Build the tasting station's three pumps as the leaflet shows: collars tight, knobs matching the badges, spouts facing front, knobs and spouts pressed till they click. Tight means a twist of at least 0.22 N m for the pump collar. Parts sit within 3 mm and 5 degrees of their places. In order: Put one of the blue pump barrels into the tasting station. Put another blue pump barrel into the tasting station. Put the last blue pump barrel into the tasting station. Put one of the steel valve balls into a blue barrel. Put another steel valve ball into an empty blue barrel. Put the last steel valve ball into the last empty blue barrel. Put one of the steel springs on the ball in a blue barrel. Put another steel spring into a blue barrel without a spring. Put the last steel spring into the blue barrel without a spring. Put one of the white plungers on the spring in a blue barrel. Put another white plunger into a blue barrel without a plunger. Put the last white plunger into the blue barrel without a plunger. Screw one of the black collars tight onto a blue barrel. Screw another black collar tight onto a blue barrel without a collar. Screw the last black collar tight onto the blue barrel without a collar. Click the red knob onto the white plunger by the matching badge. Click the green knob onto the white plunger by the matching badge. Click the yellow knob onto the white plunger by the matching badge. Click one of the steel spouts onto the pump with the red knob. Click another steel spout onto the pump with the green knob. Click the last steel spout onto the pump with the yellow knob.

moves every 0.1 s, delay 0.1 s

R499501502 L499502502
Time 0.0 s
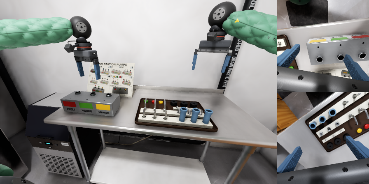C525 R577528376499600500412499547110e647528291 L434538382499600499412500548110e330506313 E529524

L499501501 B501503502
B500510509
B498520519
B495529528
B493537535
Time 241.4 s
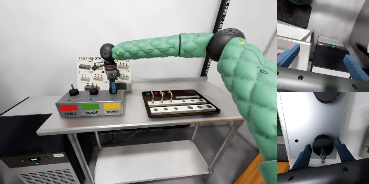C528 R457572395499600500454499589058e578507359 L358536318500600499401500489110e314503201 E494527

R501498499500447500500
R501499499500449500500e496517507
R502499499500447500500
R501498499500448500500
R501499499500448500500e495516506
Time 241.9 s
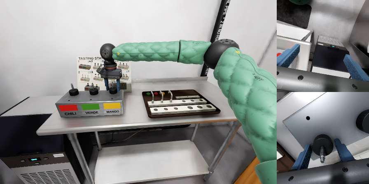C528 R458572395499600499400499498058e580517362 L358536318500600499401500489110e314503201 E494527

R501499499500449500500
R501499498500449500500
R501499499500450500500e494515505
R501498499500468500500
R501498499
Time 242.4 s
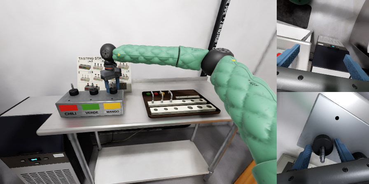C528 R458572396500600499438499421058e580523364 L358536318500600499401500489110e314503201 E494527

hold
hold
R501499499500500500486
hold
hold
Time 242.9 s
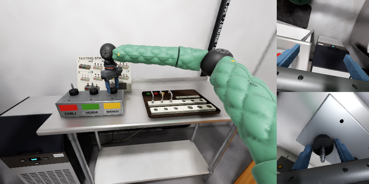C528 R458572396501600498447499415054e580523364 L358536318500600499401500489110e314503201 E494527

R502498499
R502498499501503500500
R502498499501521500495
R502498499500542500500e494492499
R501498499500551500500
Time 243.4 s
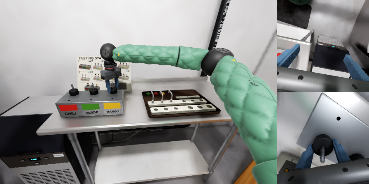C528 R458572396500600499429499429047e580522364 L358536317500600499401500489110e314503201 E494527

R501498498500555500500
R501499498500554500500e493489498
R501499498500553500500
R501498498500554500500e492487497
R501498498500554500500
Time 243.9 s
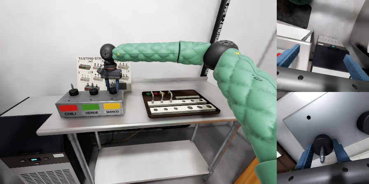C528 R457573395499600499403499525047e579515362 L358537317500600499401500489110e314503201 E494527

R501498498500554500500
R501498499500553500500e491486496
R501498499500554500500
R501498499500554500500
R501498499500554500500e489484495
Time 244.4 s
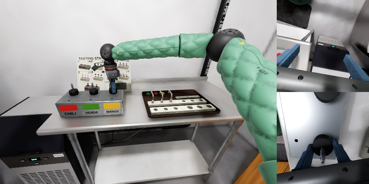C528 R456572395499600501483499598047e578504358 L358536318500600499401500489110e314503201 E494527

R501498499500554500500
R501498499500554500500
R501499499500554500500e486483494
R501499500500554500500
R501499500500555500500
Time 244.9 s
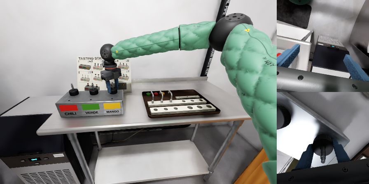C528 R456573396500600501569499572047e575496354 L358536318500600499401500489110e314503201 E494527

R501498500500554500500e484482492
R501498500500554500500
R501498500500553500500e481480490
R501498500500555500500
R501498500500554499500
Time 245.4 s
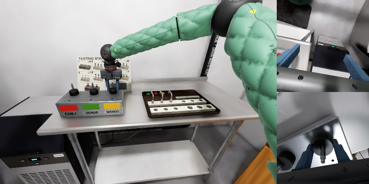C528 R456573397500600500597500477047e570483348 L358537318500600499401500489110e314503201 E494527

R501498500500553499500
R501498500500555499500e474478485
R502498500500553499500
R502498499500533499500
R502498499500512499500
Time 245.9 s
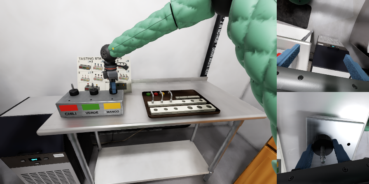C528 R458573397500600499535499406047e561470339 L358537318500600499401500489110e314503201 E494527

hold
hold
R501498499500500500514
R501498499500500500511
hold
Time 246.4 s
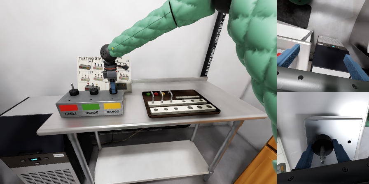C528 R458573397501600499530499405047e560469337 L359537318500600499401500489110e314503201 E494527

hold
R501498499500497500500
R501499499500480500500
R502499499500459500500
R503499499500449500500
